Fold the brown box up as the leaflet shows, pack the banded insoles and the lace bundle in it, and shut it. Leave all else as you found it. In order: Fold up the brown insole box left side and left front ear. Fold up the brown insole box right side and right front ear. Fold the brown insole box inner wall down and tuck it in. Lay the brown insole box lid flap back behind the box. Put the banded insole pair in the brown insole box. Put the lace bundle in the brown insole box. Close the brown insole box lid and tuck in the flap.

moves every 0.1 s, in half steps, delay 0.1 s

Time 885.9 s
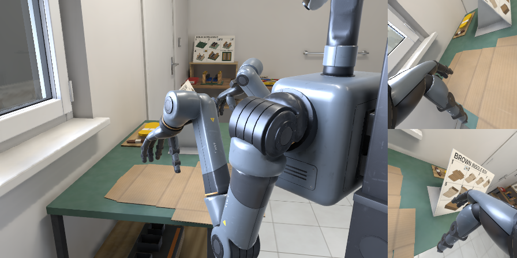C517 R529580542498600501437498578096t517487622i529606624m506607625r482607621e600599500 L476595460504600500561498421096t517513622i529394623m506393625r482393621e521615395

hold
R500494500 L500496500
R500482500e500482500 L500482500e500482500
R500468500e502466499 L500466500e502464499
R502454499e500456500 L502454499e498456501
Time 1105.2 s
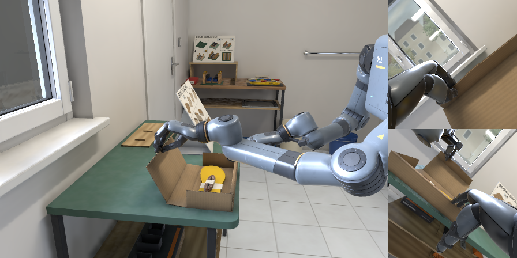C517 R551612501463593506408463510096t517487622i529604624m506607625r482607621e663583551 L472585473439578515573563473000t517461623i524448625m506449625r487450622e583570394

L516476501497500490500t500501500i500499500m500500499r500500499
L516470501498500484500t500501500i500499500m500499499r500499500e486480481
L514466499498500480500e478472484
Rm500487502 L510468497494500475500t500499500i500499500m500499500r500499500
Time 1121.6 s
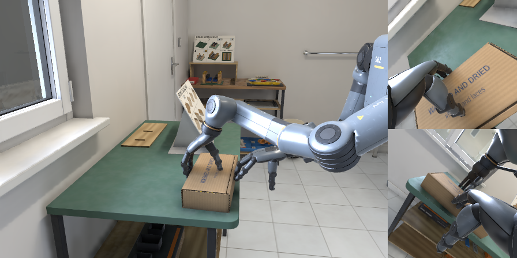C517 R546615471469595504405469509096t517487622i529604624m506602626r482602622e647592531 L507611482529596497591472469086t516502624i529399624m506400624r483402621e575562407

Ri500502499m500515496r499513496 Li498519502m500515500
Rm500516496r499514496 L512504503i498520502m500515500r501508501
R492504503m500516496r499514495 L508504504i498520502m500515500
R497502502m500516496r499514495 L505504506i498521502m500515500
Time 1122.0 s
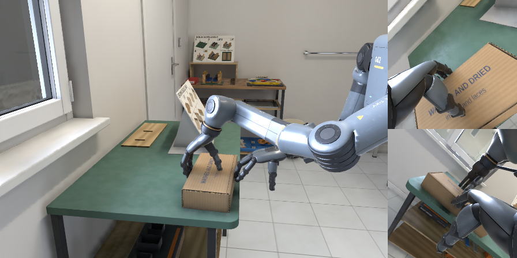C517 R547616471469595504405469509096t517487622i529602625m506604625r482604622e647592531 L506611482529596497591472470085t516503623i528401624m506402624r483404621e575562407

R498502501m500515496r499513495 L503504508m500514500
R501500502r499512495 L501504504i498518501r500504500
R507498500 L497504502
R512498499e500498507 L492504503m500508499r500499499
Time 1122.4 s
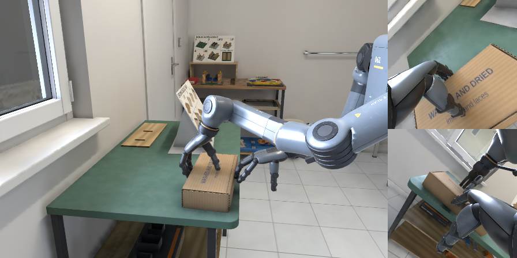C517 R549616470470595504405470509096t517487622i529602625m506612624r482611619e648592531 L504612483530595497591471469075t516503623i527410625m506411625r484410622e574560409

R516498495m500507497r499507498 L486502505i499510500m500504499r500495499
R519492496m500503499r500503499 L482490506i499505501m500499500r499494500
R517470503m500497501r500500501 L481466501i500500501m500492500
R512450513m500491503r501492503 L484444492i501490500m500490501r500498500
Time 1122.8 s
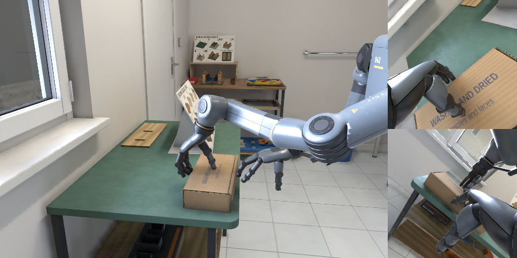C517 R552613470471595504405470508096t517487622i529602625m506617622r481617618e650592532 L501609484530595497590470469070t516502624i527418626m506413624r483404621e573557412

R507446527m500490503r501491503 L493436480i501487499m500491500
R505448538r501492502 L501436467501500502500t500501500i501487498m500494500r500498500
R502450548500500497500 L512444452502502506500t501507500i501487499m500491500r499493500e498502440
R499452557e500488534 L521456438501504509500t501510498i501488498m500488500r499490500
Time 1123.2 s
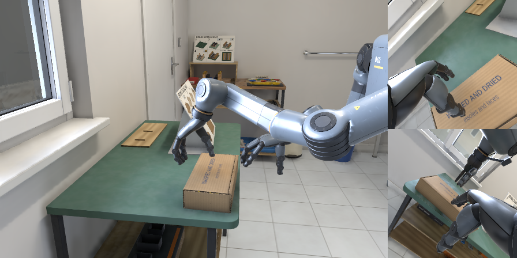C517 R553602478472596504405471508096t517487622i529602625m506608625r482608621e651591536 L501595477528596498591473468085t516504624i528403625m506402625r483402621e571555403

R492454567500498497500m500499500 L528468426502504513500r499491500
R489456577499498496500 L530474419503504518500t500505499i500496499
R490460581501498494500 L534476411503504518500m500499500
R491464583501498494500 L535476405503506518500
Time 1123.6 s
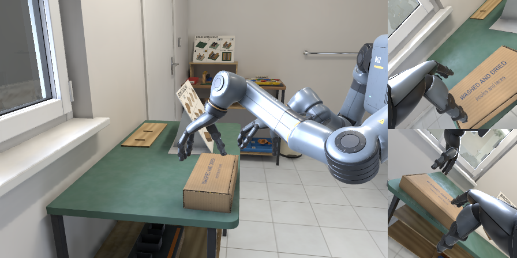C517 R552592495474597503404474507096t517487622i529602625m506607625r482607621e651588545 L506588459515599499593486465096t517513622i529395624m506393625r482393621e578561383

R494466584501498494500 L535478405505506516500
R494466584501500494500 L536478407505506516500
R492466585501500494500 L536478410503506518500
R490466579501498494500 L532480418503504518500
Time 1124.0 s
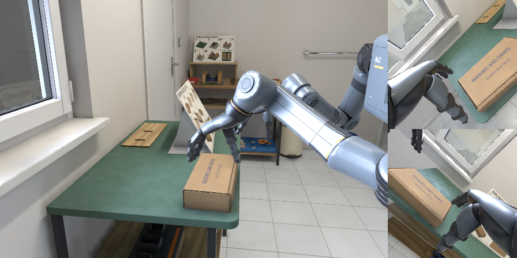C517 R550585511478598503403478505096t517487622i529602625m506607625r482607621e653584550 L513584441502600502592499461096t517513622i529394623m506393625r482393621e589563367

R490474564 L524486431502504513500
R492482543500500497500 L515494449501504509500
R495492521 L507498475
hold
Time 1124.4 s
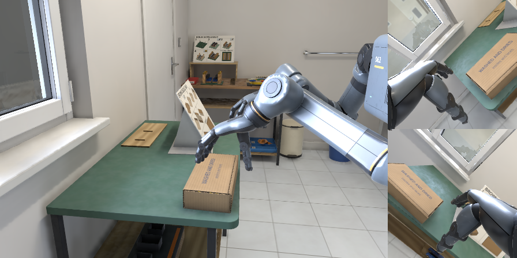C517 R549580523481598502402481504096t517487622i529602625m506607625r482607621e653581556 L517581428493600504591508458096t517513622i529394623m506393625r482393621e603562353

hold
R500500500
hold
L502500499
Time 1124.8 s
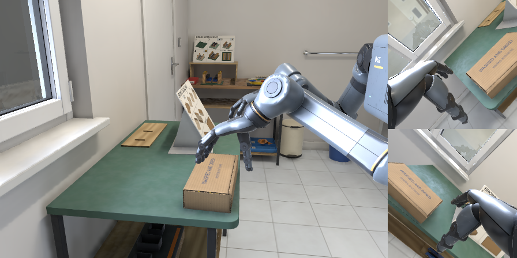C517 R549580523481598503402481505096t517487622i529602625m506607625r482607621e652581556 L517581428493600504591508458096t517513622i529394623m506393625r482393621e603562353

L503498498
L504496499
L504498499
hold
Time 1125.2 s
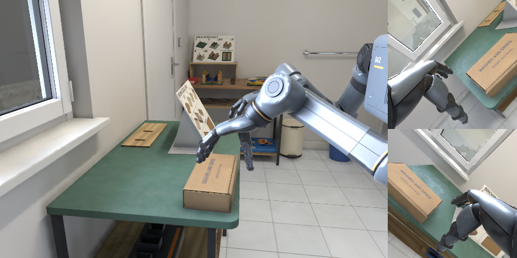C517 R549580523481598503402481505096t517487622i529602625m506607625r482607621e652581556 L517580428493600504591508458096t517513622i529394623m506393625r482393621e603562353

hold
hold
hold
hold
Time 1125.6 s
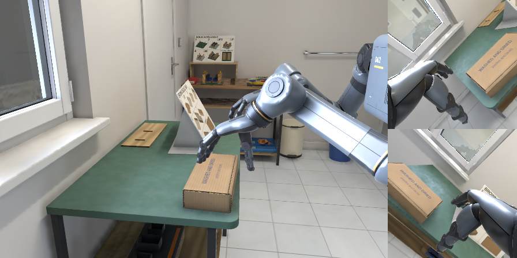C517 R549580523481598503402481505096t517487622i529602625m506607625r482607621e652581556 L517580428493600504591508458096t517513622i529394623m506393625r482393621e604562353

hold
hold
hold
hold
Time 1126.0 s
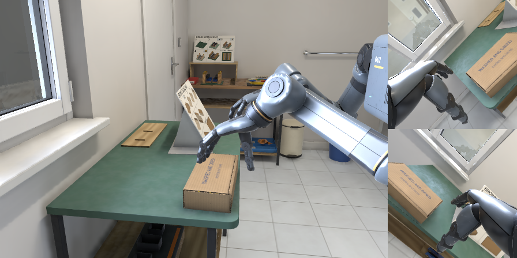C517 R549580523481598503402481505096t517487622i529602625m506607625r482607621e652581556 L517580428493600504591508458096t517513622i529394623m506393625r482393621e604562353

hold
hold
hold
hold
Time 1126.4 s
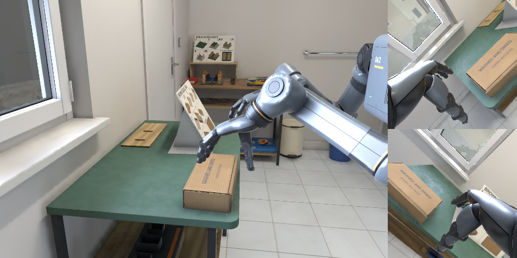C517 R549580523481598503402481505096t517487622i529602625m506607625r482607621e652581556 L517580428493600504591508458096t517513622i529394623m506393625r482393621e604562353

hold
hold
hold
hold
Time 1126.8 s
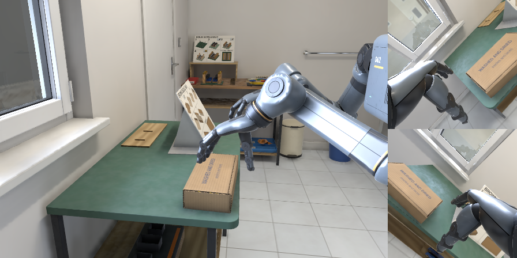C517 R549580523481598503402481505096t517487622i529602625m506607625r482607621e652581556 L517580428493600504591508458096t517513622i529394623m506393625r482393621e604562353

hold
hold
hold
hold
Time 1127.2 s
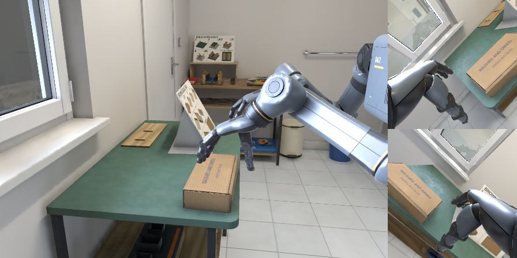C517 R549580523481598503402481505096t517487622i529602625m506607625r482607621e652581556 L517580428493600504591508458096t517513622i529394623m506393625r482393621e604562353

hold
hold
hold
hold
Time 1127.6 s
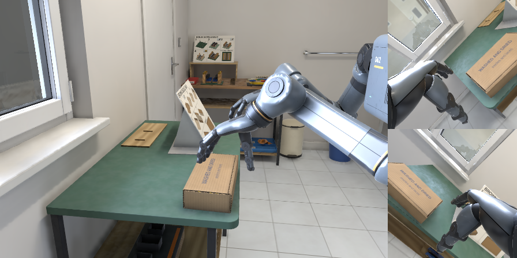C517 R549580523481598503402481505096t517487622i529602625m506607625r482607621e652581556 L517580428493600504591508458096t517513622i529394623m506393625r482393621e604562353

hold
hold
hold
hold
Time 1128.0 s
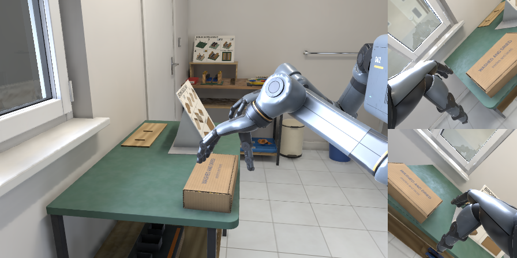C517 R549580523481598503402481505096t517487622i529602625m506607625r482607621e652581556 L517580428493600504591508458096t517513622i529394623m506393625r482393621e604562353

hold
hold
hold
hold
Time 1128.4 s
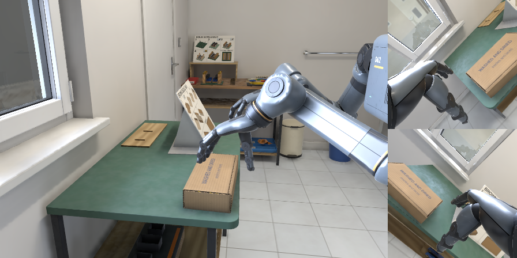C517 R549580523481598503402481505096t517487622i529602625m506607625r482607621e652581556 L517580428493600504591508458096t517513622i529394623m506393625r482393621e604562353

hold
hold
hold
hold
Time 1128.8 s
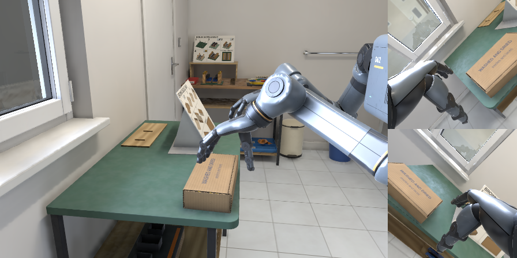C517 R549580523481598503402481505096t517487622i529602625m506607625r482607621e652581556 L517580428493600504591508458096t517513622i529394623m506393625r482393621e604562353

hold
hold
hold
hold
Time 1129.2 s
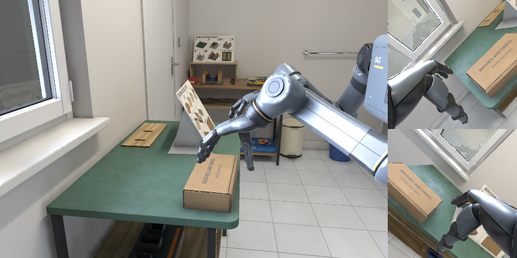C517 R549580523481598503402481505096t517487622i529602625m506607625r482607621e652581556 L517580428493600504591508458096t517513622i529394623m506393625r482393621e604562353

hold
hold
hold
hold
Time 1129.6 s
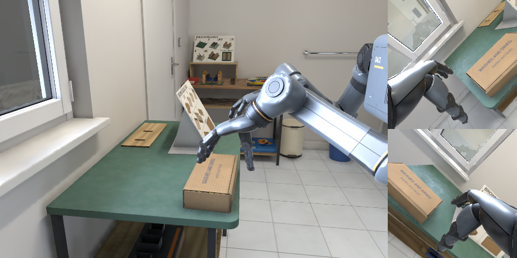C517 R549580523481598503402481505096t517487622i529602625m506607625r482607621e652581556 L517580428493600504591508458096t517513622i529394623m506393625r482393621e604562353

hold
hold
hold
hold
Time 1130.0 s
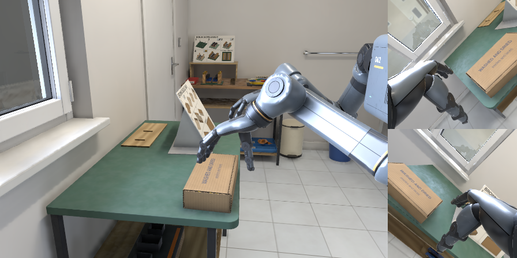C517 R549580523481598503402481505096t517487622i529602625m506607625r482607621e652581556 L517580428493600504591508458096t517513622i529394623m506393625r482393621e604562353

done
